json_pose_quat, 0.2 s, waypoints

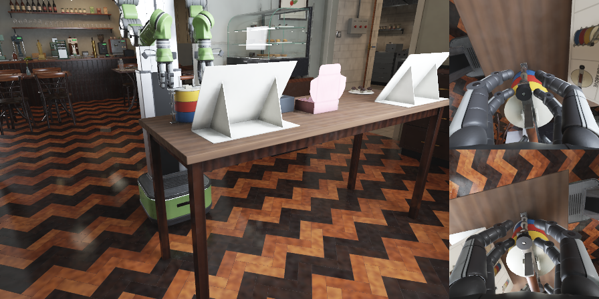R 574 -185 995, 0 0 -100, -98 19 0, 33, tips 18 -25 147, 18 25 147, -18 25 147, -18 -25 147. L 578 5 993, 0 0 -100, 98 -19 0, 34, tips 18 25 146, 18 -25 147, -18 -25 146, -18 25 147. Base. Camera 1823 -597 1160, -82 46 -34, 49 87 -2
{"right": {"position": [0.574, -0.185, 0.995], "rotation": [0.002, 0.638, -0.770, 0.000], "gripper": 0.033, "thumb": [0.018, -0.025, 0.147], "index": [0.018, 0.025, 0.147], "middle": [-0.018, 0.025, 0.147], "ring": [-0.018, -0.025, 0.147]}, "left": {"position": [0.578, 0.005, 0.993], "rotation": [0.001, -0.771, -0.637, -0.001], "gripper": 0.034, "thumb": [0.018, 0.025, 0.146], "index": [0.018, -0.025, 0.147], "middle": [-0.018, -0.025, 0.146], "ring": [-0.018, 0.025, 0.147]}, "base": [0.000, 0.000, 0.000]}

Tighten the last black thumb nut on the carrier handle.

{"right": {"position": [0.583, -0.184, 0.994], "rotation": [-0.003, 0.821, -0.571, 0.000], "gripper": 0.034}, "left": {"position": [0.568, 0.004, 0.993], "rotation": [0.002, -0.573, -0.820, -0.001], "gripper": 0.033, "thumb": [0.018, 0.024, 0.146], "index": [0.018, -0.024, 0.146], "middle": [-0.018, -0.025, 0.147], "ring": [-0.018, 0.025, 0.146]}}
